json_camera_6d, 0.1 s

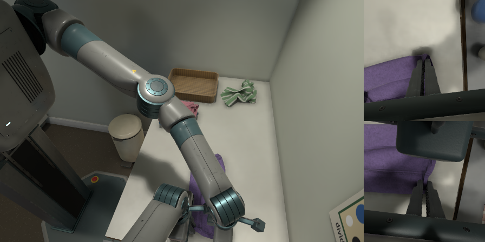R 32 358 695, 23 64 74, -19 77 -61, 8. L 133 367 685, 12 64 76, -19 76 -62, 4. Base. Camera 772, -1 -67 -74
{"right": {"position": [0.032, 0.358, 0.695], "rotation": [0.955, -0.002, -0.297, -0.187, 0.772, -0.607], "gripper": 0.008}, "left": {"position": [0.133, 0.367, 0.685], "rotation": [0.974, 0.074, -0.213, -0.193, 0.761, -0.619], "gripper": 0.004}, "base": [0.000, 0.000, 0.000]}

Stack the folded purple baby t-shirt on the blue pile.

{"right": {"position": [0.032, 0.359, 0.697], "rotation": [0.955, -0.002, -0.296, -0.186, 0.773, -0.607], "gripper": 0.008}, "left": {"position": [0.134, 0.368, 0.687], "rotation": [0.974, 0.074, -0.213, -0.192, 0.762, -0.618], "gripper": 0.001}, "base": [0.000, 0.000, 0.000]}
